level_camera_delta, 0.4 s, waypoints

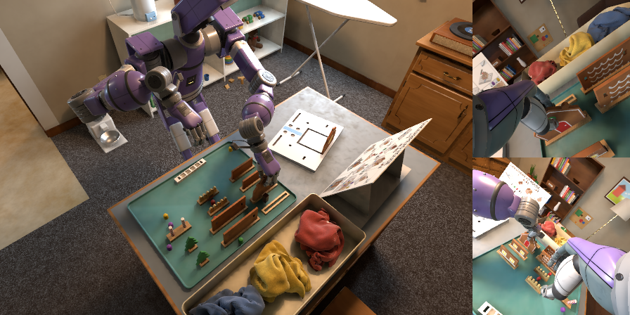R -148 723 723, 0 100 0, 79 0 -61, 41, tips 15 19 124, 21 75 126, 4 75 126, -13 75 122. L 106 910 665, 0 100 -1, -66 1 75, 3, tips 15 -36 124, 24 -54 125, 6 -54 125, -10 -40 63. Base. Camera 1816, 0 76 65, 100 1 0

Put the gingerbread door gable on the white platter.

R500500500500500500499t500500500i500500500m500499500r500500500 L500496500501501499497t502484494i498508497m500508496r500500496 B500500500
